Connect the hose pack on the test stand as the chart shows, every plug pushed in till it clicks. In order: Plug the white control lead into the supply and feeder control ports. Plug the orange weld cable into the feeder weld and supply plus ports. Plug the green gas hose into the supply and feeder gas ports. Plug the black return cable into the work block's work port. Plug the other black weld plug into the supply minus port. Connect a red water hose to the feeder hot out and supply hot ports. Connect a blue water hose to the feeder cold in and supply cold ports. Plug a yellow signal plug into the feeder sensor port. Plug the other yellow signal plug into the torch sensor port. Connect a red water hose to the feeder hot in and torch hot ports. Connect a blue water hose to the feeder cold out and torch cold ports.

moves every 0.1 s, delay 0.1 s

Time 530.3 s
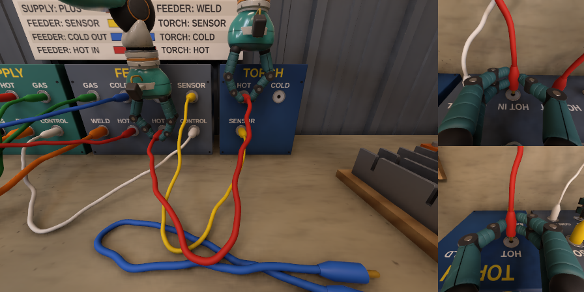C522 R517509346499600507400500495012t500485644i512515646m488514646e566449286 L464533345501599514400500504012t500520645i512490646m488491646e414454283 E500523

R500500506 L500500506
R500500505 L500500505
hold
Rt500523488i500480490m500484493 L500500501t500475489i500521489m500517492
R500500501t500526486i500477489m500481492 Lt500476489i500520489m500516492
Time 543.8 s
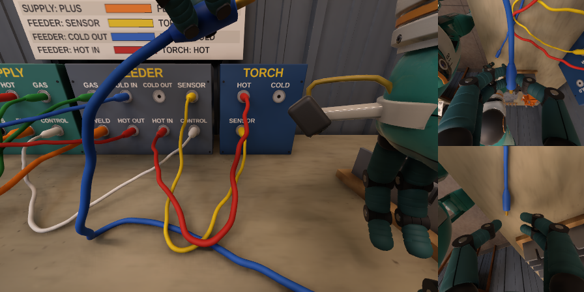C522 R535533267516598492545500589031t500475645i512523646m488523646e596451278 L496489283547588499504499600012t500515644i512485646m488487646e396442270 E500523

R492507497
L501500501
R500500500
hold
hold
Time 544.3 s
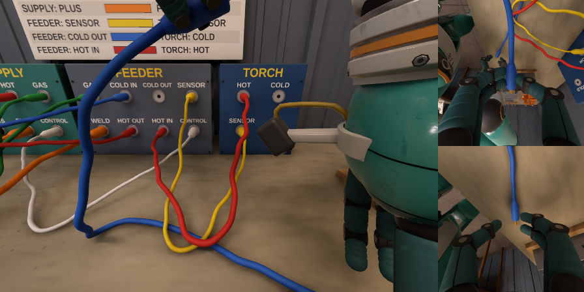C522 R530536266515598491550500587031t500475645i512523646m488523646e591454280 L496488284547588499504499600012t500515644i512485646m488487646e395442270 E500523

R502508502504499500500
R503517503507498500500
R504522503506498501500
R504523502504498501500
R503521500
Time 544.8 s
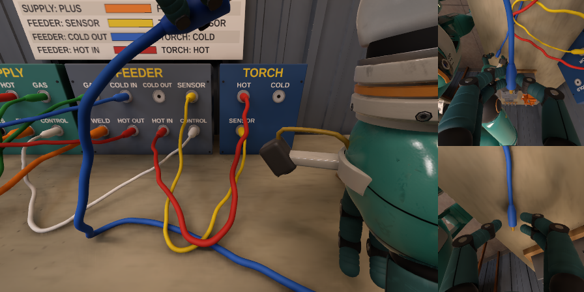C522 R531542267515599498548495587031t500475645i512523646m488523646e591458281 L496488284547588499504499600012t500515644i512485646m488487646e395442270 E500523

R502517499
R501510500501500500500
hold
Rt500503501i500495500m500496500
hold
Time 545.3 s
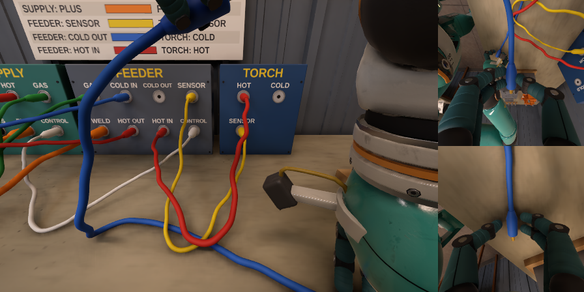C522 R532548267514599500547493588030t500477644i512523646m488523646e591462282 L496488284547588499504499600012t500515644i512485646m488487646e395442270 E500523

Rm500496500
Rt500503501i500495500m500496500
Rt500504500i500495500m500496500
Ri500495500m500496500
Rt500505500i500495500m500496500
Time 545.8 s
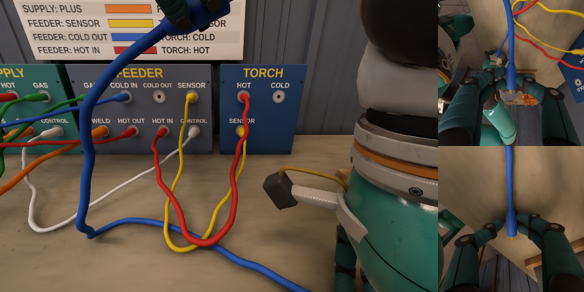C522 R532548267513599500547494588022t500479645i512517647m488518646e591462282 L496488284547588499504500600012t500515644i512485646m488487646e395442270 E500523

Ri500495500m500496500
Ri500495500m500496500 Lt500471484m500524487
Rt500499500i500500499m500495500
Ri500501499m500495500
Rt500507498i500494498m500496499
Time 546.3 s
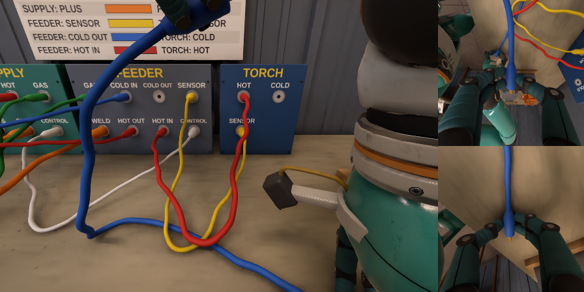C522 R532548267513599500547494588016t500480646i512513647m488513647e591462282 L496488284547588499504499600012t500515644i512485646m488487646e395442270 E500523

Rt500521492i500484494m500488494
Rt500532484i500475489m500480489
Rt500534482i500474487m500477487
hold
Rt500532483 L500500500
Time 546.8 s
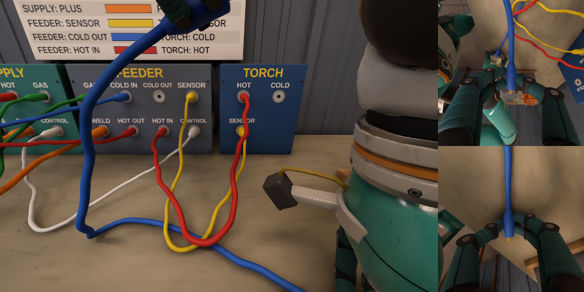C522 R532548267513599500547494588011t500482644i512511646m488510646e591462282 L496488284547588499504499600012t500515644i512485646m488487646e395442270 E500523

hold
hold
R503499500499500499500 L492498496500499500500
R505495498497499499500 L484495491500498500500e485495485
R506491496496499499500t500529485i500476488m500479489 L478493487500497500500e480493479
R506489494496499499500t500524489i500480491m500483492 L475493485500497500500
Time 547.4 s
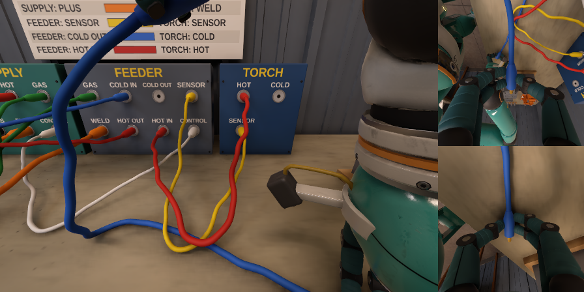C523 R533547266514599497546496588011t500482644i512511646m488511646e592462281 L491487281547588500502499600012t500515644i512485646m488487646e391442267 E500523

R506490494496498498500t500523490i500481492m500484493 L473494484499496501500
R506490496496498498500 L471493484499496501500
R507492497497498498500i500481491 L469494483500496500500
R508493497498498498500 L466495481500495500500
R508494496499498497500 L466494481499495501500
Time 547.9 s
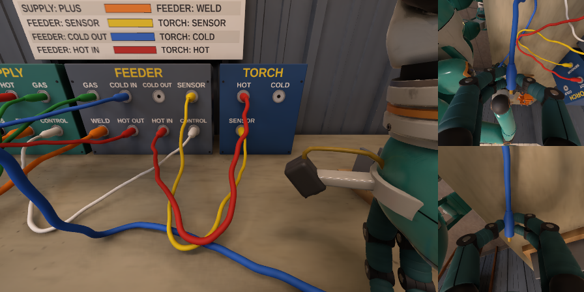C522 R537542264517598492543500590012t500482645i512511646m488511646e595458279 L475483272547588503494499600012t500515644i512486646m488487645e378440251 E500523

R507493496499497497500 L466494481499495501500
R507489497499496497500 L465493482500495501500
R506481498498495496500 L466492483500494501500
R503468499498494495500e495474497 L476492488499494500500
R499456501498492494500 L487493495499494500500
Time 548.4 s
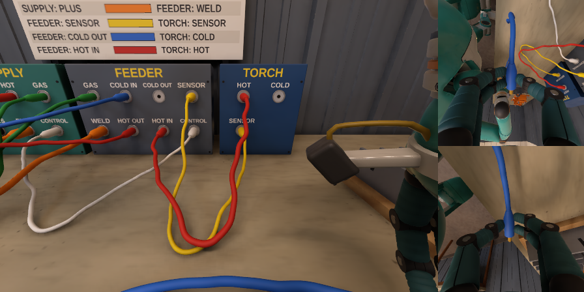C522 R541534262524597491537500593012t500482645i512511646m488511646e596453278 L457479263547588508483499599012t500515644i512486646m488487645e366440224 E500523

R497450503498491494500 L494493501500494501500
R496449503498492494500t500526488i500478489m500481491 L498493504500495501500i500525487m500524488
R496449503498492493500t500529485i500476487m500479489 L500493505499495501500
R495450502498491493500t500531482i500473485m500477487 L501494504500495501500
R495452502498492494500t500531483 L500494503500495500500
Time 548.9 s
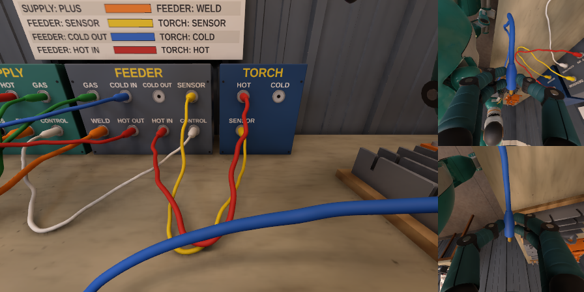C522 R539507263536593493521499598012t500482645i512511646m488511646e591436275 L455476264545588512473500596012t500515644i512486646m488487645e366440219 E500523

R496456502499493494500 L500494503500496500500
R497466501499494495500t500529485i500475487m500479489e490479492 L500496503500496500500
R498477501499496497500t500523489i500479490m500483492e493481491 L500497502
R499488501500498498500t500522490i500480490m500484492e496488494
hold
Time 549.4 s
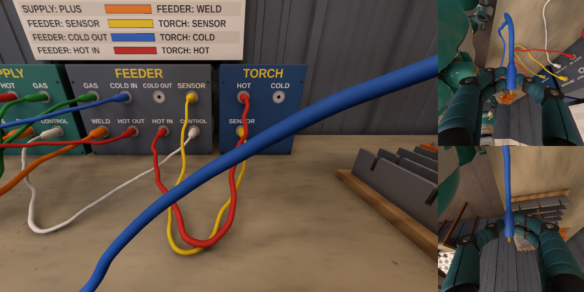C522 R538489264543590496510500599012t500482645i512511646m488511646e585424270 L455474265545588515467500595012t500515644i512486646m488487645e366440220 E500523

hold
hold
hold
hold
R501495509500495501500e504496496 L501501509500496501500
R501490520500488503500e507491491 L502502520499491503500
